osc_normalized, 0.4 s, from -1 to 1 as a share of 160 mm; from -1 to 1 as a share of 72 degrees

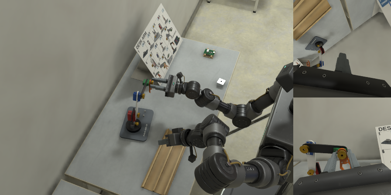R 731 -87 209, 98 21 3, 21 -97 8, 34. L 509 302 347, 76 7 -64, 43 68 59, 0. Base. Camera 179 1030 1657, 29 -55 -78, -90 -43 -3

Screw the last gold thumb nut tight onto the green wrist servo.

[-0.003, 0.004, 0.004, -0.365, -0.083, -0.009, 0.38, 0.000, 0.000, 0.000, 0.000, 0.000, 0.000, 0.98, 0.000, 0.000, 0.000]
